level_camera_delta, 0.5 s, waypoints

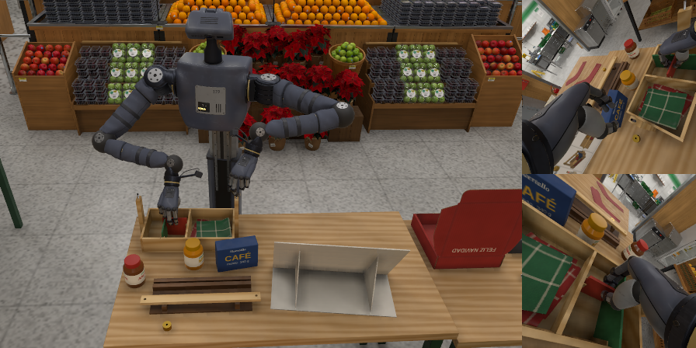R -311 1151 1374, -2 100 -6, -6 -6 -100, 3, tips 15 36 124, 24 53 125, 6 54 125, -10 43 56, -22 41 51. L -56 978 1353, 1 100 0, 55 0 83, 26, tips 15 -26 125, 24 -67 126, 6 -67 126, -10 -40 66, -21 -39 60. Base. Camera 1231, 1 56 83, 100 -2 0

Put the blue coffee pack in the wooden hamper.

R500501500500500500524t500490500i500515500m500514500r500498506l501498505 L500500500500498500501t500500500m500500500r500500500l500500500 B500500501
